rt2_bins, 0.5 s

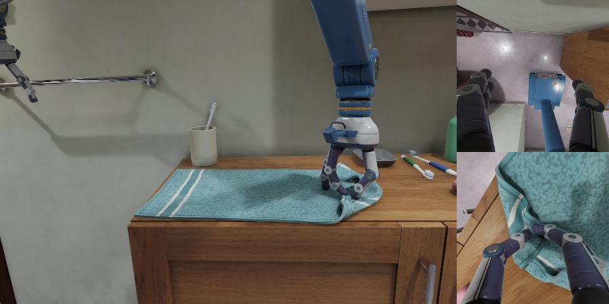R 467 -622 22, -9 3 -100, 71 71 -5, 29, tips 0 -11 146, 12 7 144, -12 64 146. L 658 226 220, 0 0 -100, 0 -100 0, 126, tips 0 75 145, 12 -74 147, -12 -74 147. Camera -153 -452 267, 96 11 -25, 10 -99 -5

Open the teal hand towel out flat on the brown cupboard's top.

0 127 127 129 150 107 124 227 128 128 128 128 128 128 128 128 128 128 128 128 128 128 128 0 128 128 128 128 128 128 128 128 128
